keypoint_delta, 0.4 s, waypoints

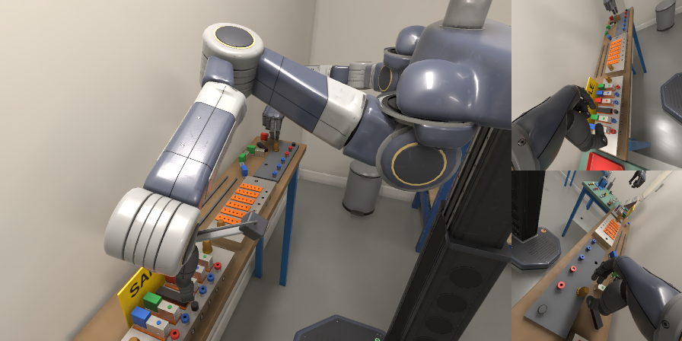R 91 509 1104, -1 100 -1, -29 -1 -96, 32, tips 15 23 124, 24 70 125, 7 70 125, -10 40 66, -22 39 60. L -102 403 325, 0 100 0, 24 0 -97, 18, tips 17 -23 106, 17 -70 107, 6 -44 74, -10 -40 66, -21 -39 60. Base. Camera 581, 1 52 85, 100 -2 0

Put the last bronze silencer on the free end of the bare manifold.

R502550499501499507500500498t500499500i500500501m500500500r500500500l500500500 L500500499502501497500501506t500501501i500500500m500500500r500500499l500500500 B500500500
